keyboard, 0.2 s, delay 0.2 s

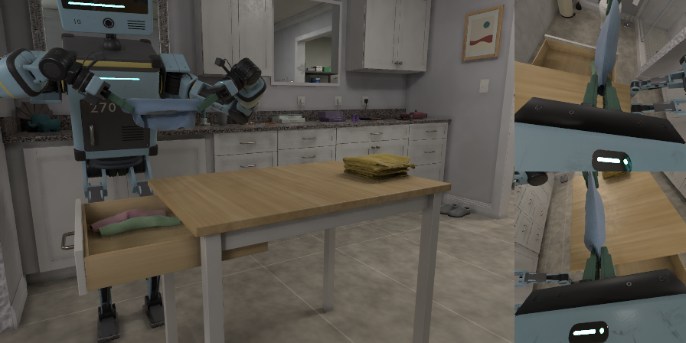R -383 -5 1047, 74 56 39, 47 0 -88, 5. L -184 -3 1146, -74 56 -37, -45 -1 89, 11. Base. Camera 1017, 0 18 98, 100 1 0

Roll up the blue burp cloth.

R> a6 r13 s4 x5 L> a6 r13 s4 x5
